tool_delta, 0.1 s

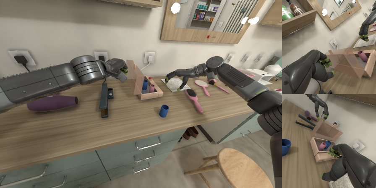R 223 301 491, -29 95 8, -88 -30 36, 71, tips 15 4 124, 21 90 126, 4 90 125, -12 90 122, -27 90 109. L -72 236 446, 19 83 53, -27 56 -78, 18, tips 16 -30 125, 21 -62 126, 4 -64 125, -12 -65 122, -28 -66 109. Camera 1179, 5 62 79, 100 -9 0

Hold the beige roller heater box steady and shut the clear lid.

R495487501496503483504t500498500i500502500m500501500r500502500l499502499 L503486525501500500491t500497499i500502499m500501499r500502500l500502500
